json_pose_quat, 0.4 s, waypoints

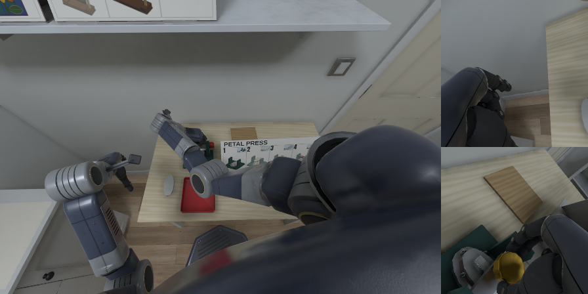R 560 -128 127, 0 -1 -100, -11 -99 1, 36, tips 15 20 125, 24 72 126, 6 71 126, -10 40 66, -21 39 60. L 443 157 281, 0 0 -100, -100 0 0, 72, tips 15 12 123, 16 -106 124, 6 -43 74, -10 -40 66, -21 -39 60. Base. Head -27 57. Camera 97 -31 788, 49 -25 -84, -46 -89 0
{"right": {"position": [0.560, -0.128, 0.127], "rotation": [0.003, 0.999, -0.053, -0.002], "gripper": 0.036, "thumb": [0.015, 0.020, 0.125], "index": [0.024, 0.072, 0.126], "middle": [0.006, 0.071, 0.126], "ring": [-0.010, 0.040, 0.066], "little": [-0.021, 0.039, 0.060]}, "left": {"position": [0.443, 0.157, 0.281], "rotation": [0.001, 0.707, -0.707, -0.001], "gripper": 0.072, "thumb": [0.015, 0.012, 0.123], "index": [0.016, -0.106, 0.124], "middle": [0.006, -0.043, 0.074], "ring": [-0.010, -0.040, 0.066], "little": [-0.021, -0.039, 0.060]}, "base": [0.000, 0.000, 0.000], "head": [-0.472, 0.989]}

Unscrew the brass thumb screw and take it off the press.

{"right": {"rotation": [-0.001, 0.972, 0.235, -0.002], "gripper": 0.019, "thumb": [0.017, 0.050, 0.115], "index": [0.022, 0.059, 0.122], "middle": [0.006, 0.060, 0.121], "ring": [-0.010, 0.040, 0.063], "little": [-0.021, 0.039, 0.057]}, "left": {"rotation": [0.000, 0.707, -0.707, -0.001], "little": [-0.021, -0.039, 0.059]}}
